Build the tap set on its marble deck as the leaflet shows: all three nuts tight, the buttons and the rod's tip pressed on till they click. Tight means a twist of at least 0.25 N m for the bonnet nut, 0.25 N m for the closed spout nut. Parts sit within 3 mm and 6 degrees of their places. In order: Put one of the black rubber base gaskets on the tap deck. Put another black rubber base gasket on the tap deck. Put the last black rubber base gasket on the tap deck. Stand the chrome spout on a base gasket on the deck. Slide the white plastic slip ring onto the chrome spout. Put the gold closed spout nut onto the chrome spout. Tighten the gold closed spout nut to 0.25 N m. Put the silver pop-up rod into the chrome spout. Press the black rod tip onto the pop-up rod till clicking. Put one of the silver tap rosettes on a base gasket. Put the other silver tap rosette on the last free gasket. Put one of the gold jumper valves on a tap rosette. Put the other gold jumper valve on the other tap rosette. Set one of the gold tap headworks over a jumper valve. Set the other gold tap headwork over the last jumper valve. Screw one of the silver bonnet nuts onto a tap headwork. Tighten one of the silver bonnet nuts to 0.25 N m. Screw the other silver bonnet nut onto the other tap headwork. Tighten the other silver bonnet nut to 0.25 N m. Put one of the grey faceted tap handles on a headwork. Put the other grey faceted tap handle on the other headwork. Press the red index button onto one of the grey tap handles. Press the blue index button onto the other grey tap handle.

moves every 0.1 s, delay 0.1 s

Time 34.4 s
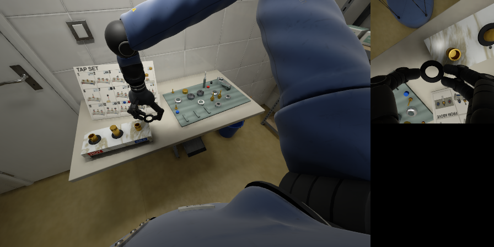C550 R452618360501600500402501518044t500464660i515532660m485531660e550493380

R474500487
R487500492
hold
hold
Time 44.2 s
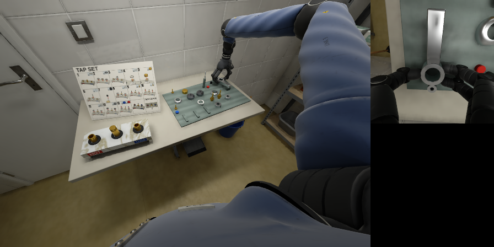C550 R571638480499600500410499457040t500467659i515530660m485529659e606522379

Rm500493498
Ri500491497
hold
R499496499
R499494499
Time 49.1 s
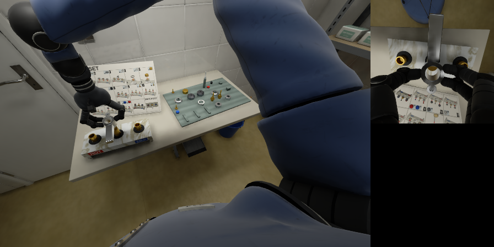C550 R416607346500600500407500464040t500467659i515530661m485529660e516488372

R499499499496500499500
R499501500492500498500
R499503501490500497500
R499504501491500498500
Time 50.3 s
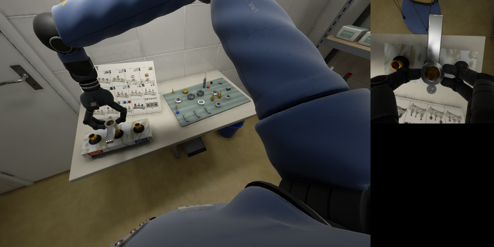C550 R416612346504598483407498464040t500467659i515530661m485529659e517498376

R499504498
R499504498
R500504499
R500504499
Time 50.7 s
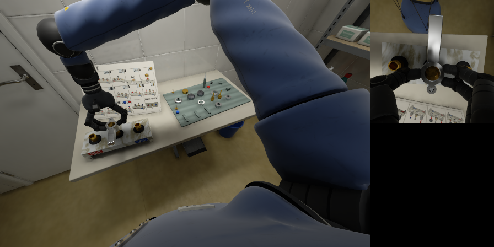C550 R416615346504598483407498464040t500467659i515530661m485529659e516498376

R500504498
R499505498
R500505498
R500505498
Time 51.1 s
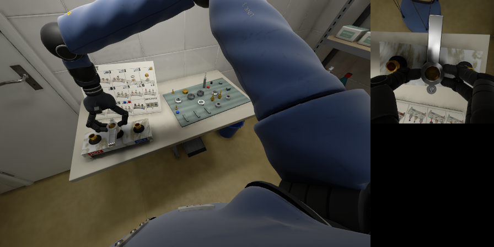C550 R416617346504598483407498464040t500467659i515530661m485529659e516500377

R500504498
R500505498
R500505498
R500505498
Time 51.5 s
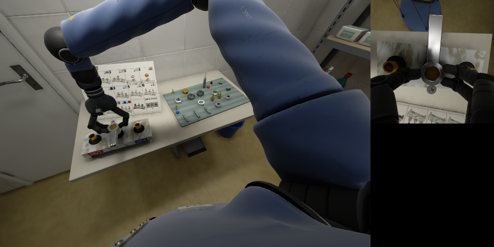C550 R416620346504598483407498464040t500467659i515530661m485529659e515502377

R500504498
R500504498
R500505498
R500505498
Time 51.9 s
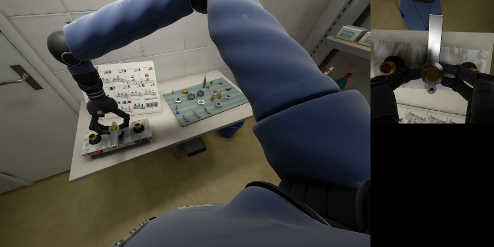C550 R416622346504598483407498464040t500467659i515530660m485529660e515503378

R500504498
R500502498
hold
hold
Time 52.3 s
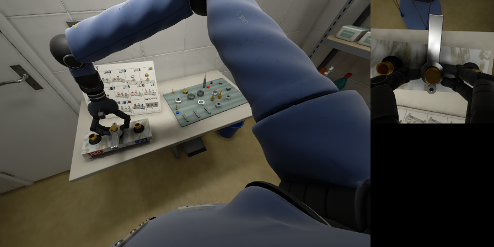C550 R416624346504598483407498464040t500467659i515530660m485529660e515505378

R499498499
hold
hold
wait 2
R500499499t500507498i500492496m500495499
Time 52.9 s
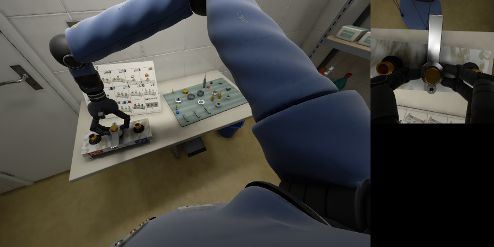C550 R416624346504598483407498464040t500467659i515530660m485528660e514505378

Rt500501500i500499500m500499500
Rt500499500i500501500m500501500
Rt500497500i500502500m500503500
Rt500497500i500503500m500504500
hold
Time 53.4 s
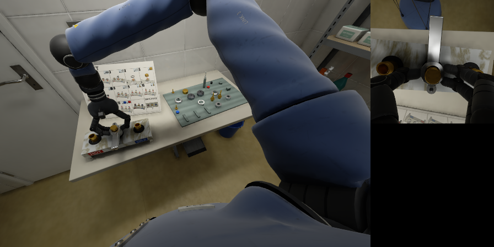C550 R416624346504598483407498464043t500465659i515532661m485530660e514505378

R500496498
R500488498t500500499i500501499m500502500
R500480498t500501499i500500499
R499477498
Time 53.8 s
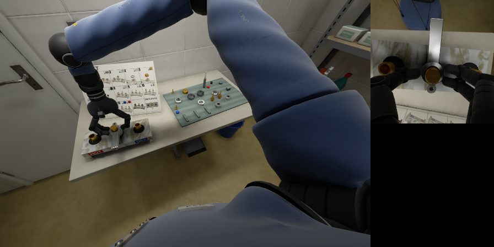C550 R416622346504598483407498464048t500463659i515534661m485533660e515504378

R505478502t500501500
R517482511
R532487521500499500500t500501500e533489504
R545496530501498500500e543491506
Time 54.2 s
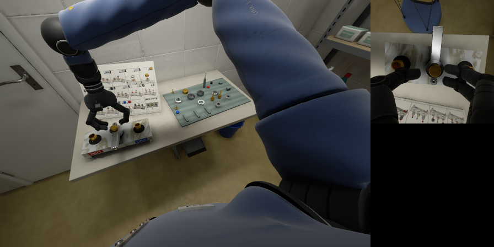C550 R420614348504598483407498464047t500464659i515534660m485534660e520499378

R552503534502497500500e549496508
R555508536502496500500e551500508
R554510535502495500500e549501506
R555511536503494500500e550501504
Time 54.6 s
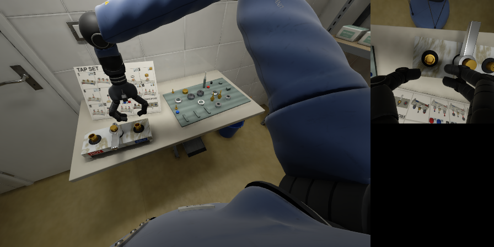C550 R440614361504599485408497460047t500465659i515534660m485534660e540496381

R555510535504494500500e550501502
R555511535504493500500e550502500
R555511535504493501500e549503498
R554511535504493501500e549504497
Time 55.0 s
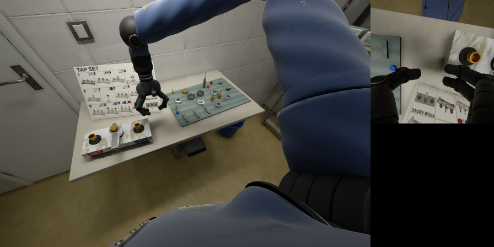C550 R463619377504599489412498452047t500465659i515534660m485534660e562497382

R554510535504493501500e549505495
R555511535504493501500e548506493
R556511536504493501500
R555510536504494501500
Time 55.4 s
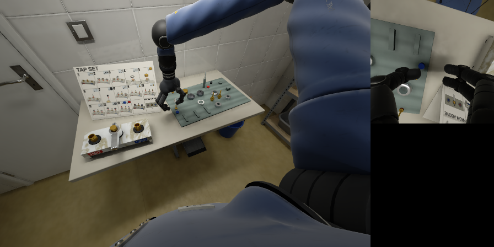C550 R486624392502600494418498443047t500465659i515534660m485534660e583498379

R555511536503495500500e545509490
R555511536503495500500e541509489
R553510534503496500500e538510489
R548509530502498500500e533510490
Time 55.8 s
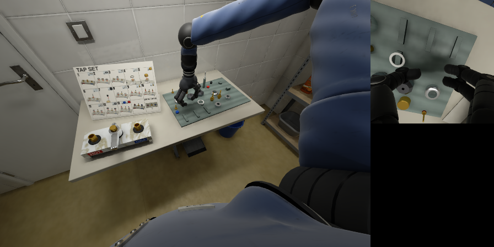C550 R509630407500600497423499436047t500465659i515534660m485534660e602502375

R539506525502499500500
R528504518
R517502511
hold
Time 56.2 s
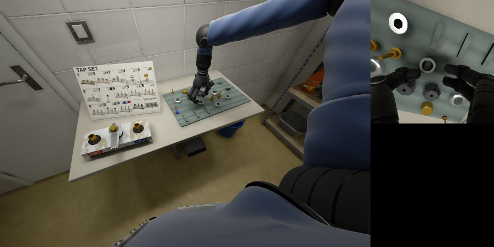C550 R526633418499600499424499435047t500465659i515534660m485534660e613505371

hold
hold
hold
R500499499
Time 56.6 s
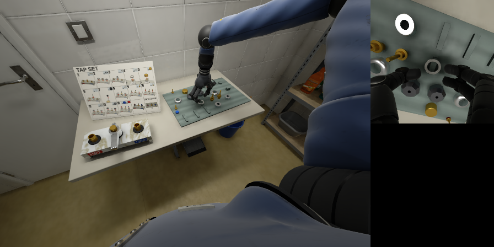C550 R528634420500600500424500435047t500465659i515534660m485534660e614506371

hold
R499500500
R499500500
hold
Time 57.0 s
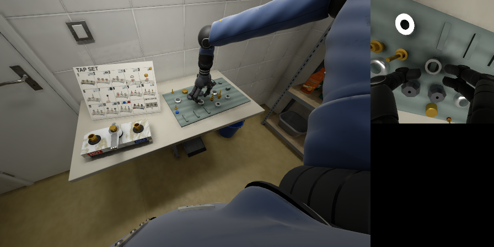C550 R528634420500600500424500435047t500465659i515534660m485534660e614506371

hold
R500505497500499500500e503512503
R500511496e506522505
R500514497e505522505
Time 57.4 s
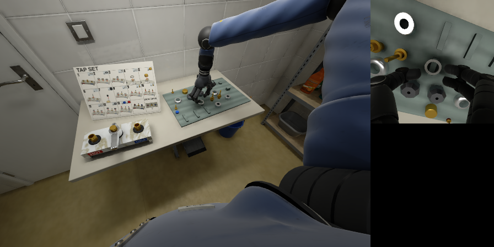C550 R528636420500600500425500434047t500465659i515534660m485534660e615507371

R500511498
R499507499
R499503498t500503500i500496500m500496500
Rt500504500i500495500m500495500
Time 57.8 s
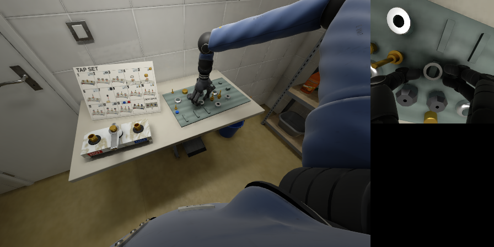C550 R528641419500600499425500434047t500465659i515534660m485534660e615513373

Ri500495500
R500499499t500506500i500495500m500495500
Ri500495500m500495500
Rt500504500i500495500m500495500
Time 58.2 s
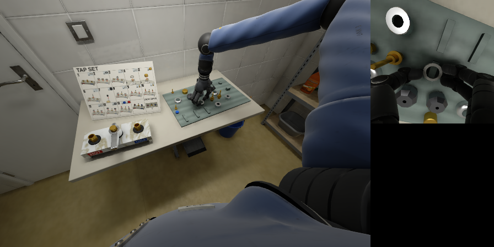C550 R528641419500600500425500434035t500470659i515528660m485528660e616513373

Rt500498500i500499500m500500501
Rt500500499i500499499m500499499
Rt500503498i500498499m500498499
Rt500504498i500496498m500496498
Ri500496499
hold
R499498499
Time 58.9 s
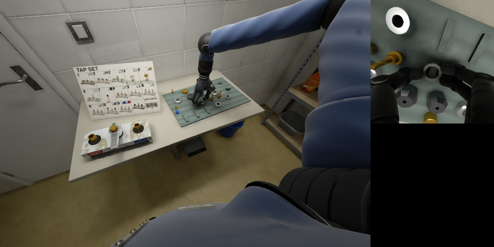C550 R528641419500600499425500434033t500470659i515526660m485527660e616513373

R499497499
R499496499
R499493499
R498490498
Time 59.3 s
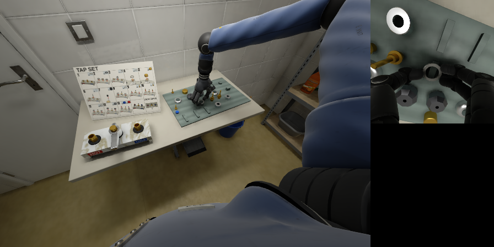C550 R528640419500600499425500434033t500470659i515526660m485526660e616513373

R487489491
R474489482
R459487473500501499500e476491509
R451485468500503500500e468491511
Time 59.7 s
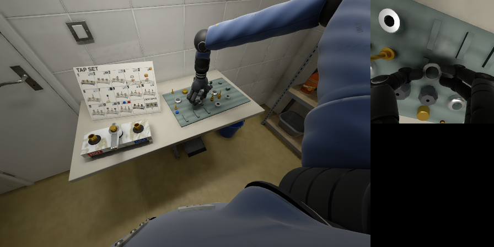C550 R521636415500600500425500434033t500470659i515526660m485526660e613512373

R445484464500504500500e464490512
R445484463500505500500e462492512
R444483462500506500500e459492511
R443484462499506500500e457494511
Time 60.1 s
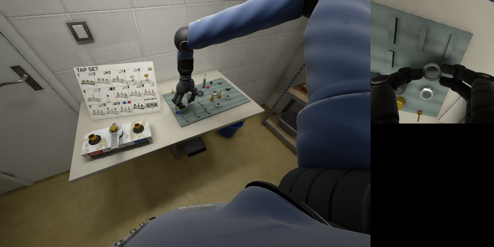C550 R499630400501600501421501439033t500470659i515526660m485526660e598506378

R444484462499507501500e455493509
R443483462499508501500e453493508
R443484462499508501500e451493506
R443484462499508500500e449494505
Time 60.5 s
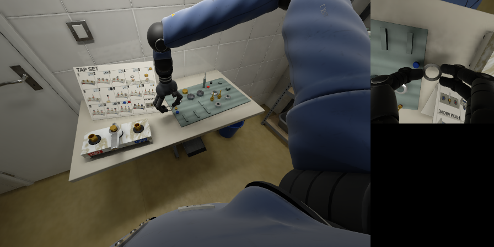C550 R476624385501600500414501448033t500470659i515526660m485526660e579502382

R444484462500508500500e448495503
R443484461500507501500e447494500
R444484462500507501500e447494498
R444484462499506501500e446491494
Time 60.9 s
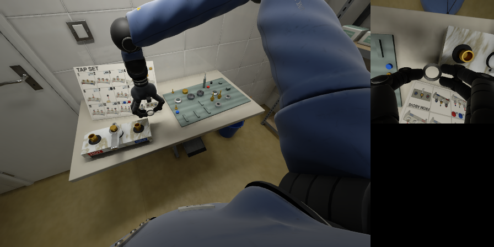C550 R452618370501600500409501458033t500470659i515526660m485526660e556498382

R443485461499506500500e441479485
R444488462500505500500e441480482
R449492465500503501500e449491486
R455496470499502501500
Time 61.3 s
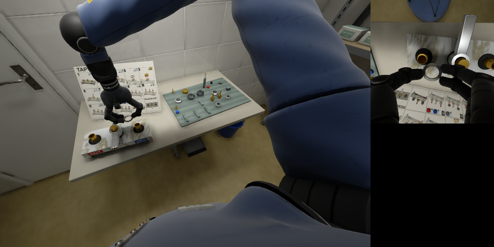C550 R429612355501600500406501466033t500470659i515526660m485526660e531490377

R466499478
R476500484
R488499491
hold
